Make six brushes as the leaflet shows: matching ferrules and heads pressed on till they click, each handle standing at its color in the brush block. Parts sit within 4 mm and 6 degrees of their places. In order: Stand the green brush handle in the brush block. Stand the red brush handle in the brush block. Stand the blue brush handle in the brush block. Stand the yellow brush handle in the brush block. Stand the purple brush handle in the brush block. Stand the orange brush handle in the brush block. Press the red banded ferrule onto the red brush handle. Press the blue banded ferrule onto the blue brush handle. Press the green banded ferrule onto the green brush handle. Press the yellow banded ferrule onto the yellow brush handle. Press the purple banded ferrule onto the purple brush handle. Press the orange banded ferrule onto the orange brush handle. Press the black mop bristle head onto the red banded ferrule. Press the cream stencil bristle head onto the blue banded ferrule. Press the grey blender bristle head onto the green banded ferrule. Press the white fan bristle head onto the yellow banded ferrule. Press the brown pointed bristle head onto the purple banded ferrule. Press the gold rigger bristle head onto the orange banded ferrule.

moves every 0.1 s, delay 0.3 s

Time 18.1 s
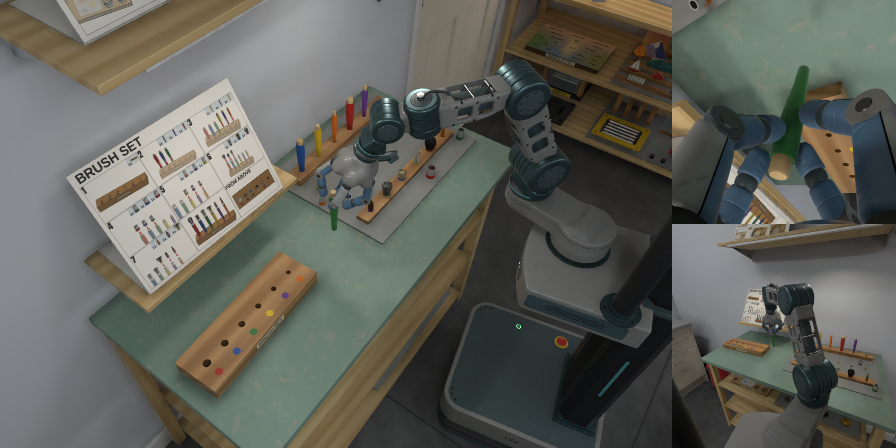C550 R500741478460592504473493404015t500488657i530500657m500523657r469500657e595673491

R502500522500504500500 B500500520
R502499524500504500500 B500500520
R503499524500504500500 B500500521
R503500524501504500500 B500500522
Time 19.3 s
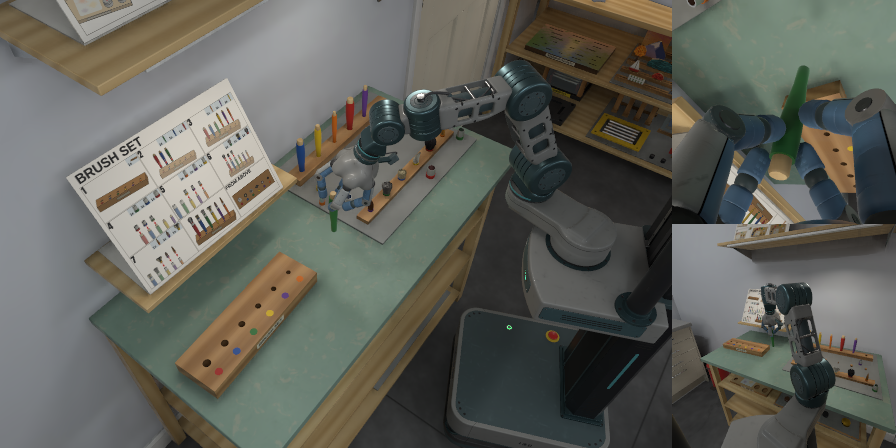C550 R500741476460592504474493404015t500488657i530500657m500523657r469500657e595673490

R503499527500505500500 B500500524
R503499528500505500500 B500500524
R503500528500505500500 B500500524
R503500528500505500500 B500500524
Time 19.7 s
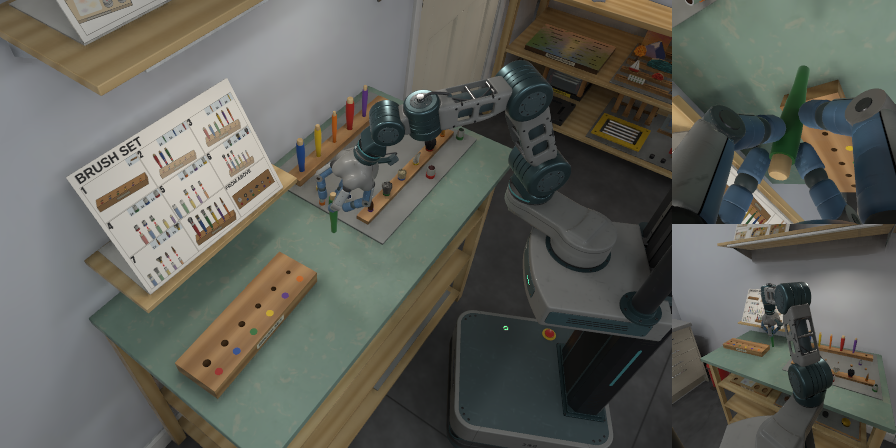C550 R500741476460592504474493404015t500488657i530500657m500523657r469500657e595672489

R503500528500505500500 B500500525
R503500528500505499500 B500500525
R503500528500505499500 B500500525
R502500529500505500500 B500500525
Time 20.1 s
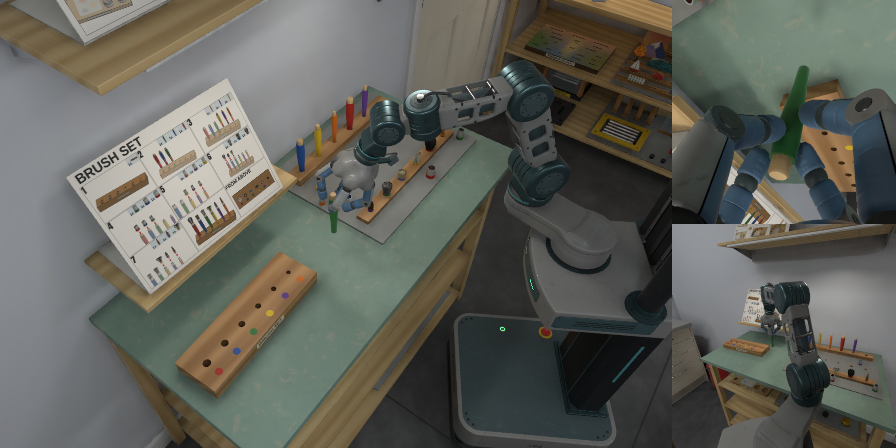C550 R500741476460592504474493404015t500488657i530500657m500523657r469500657e595672488

R503500530500505501500 B500500525
R503499529500505500500 B500500525
R503499530501505500500 B500500525
R503500530501505500500 B500500525
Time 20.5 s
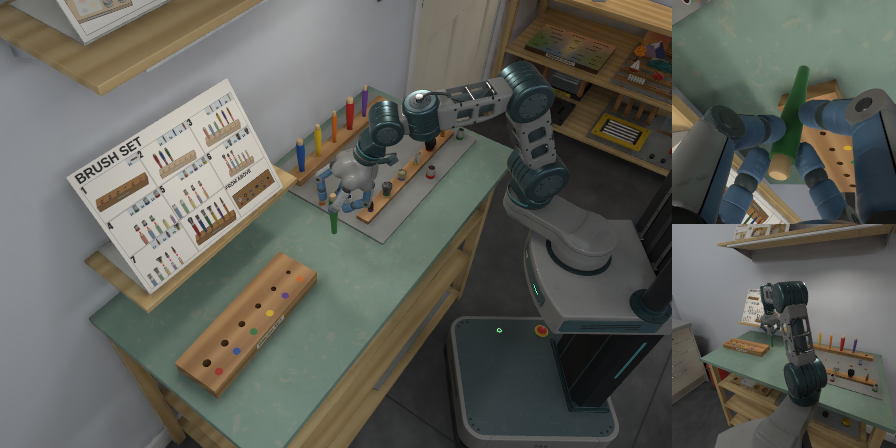C550 R499741476460592503475493404015t500488657i530500657m500523657r469500657e595671486

R504500529500505500500 B500500525
R503500529500506500500 B500500525
R503500529500506500500 B500500525
R503500529500505500500 B500500526
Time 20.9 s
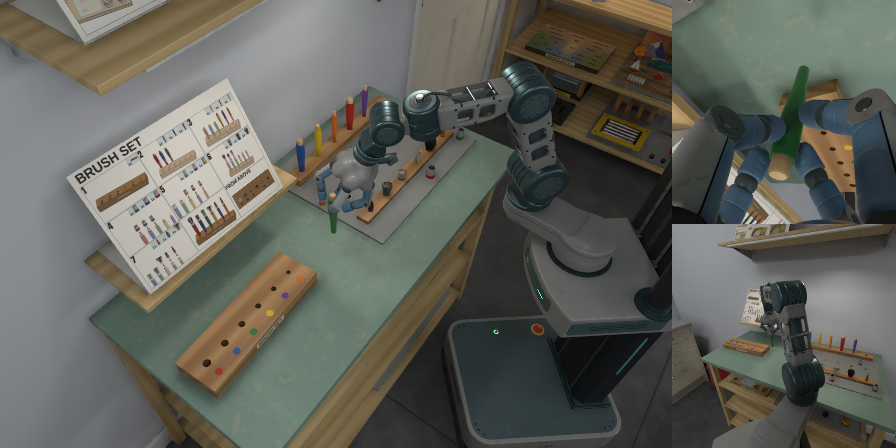C550 R500741476460592504475493403015t500488657i530500657m500523657r469500657e596671485

R503499530500505500500 B500500526
R503500530500505500500 B500500525
R503500530500505500500 B500500525
R503500530500505500500 B500500525
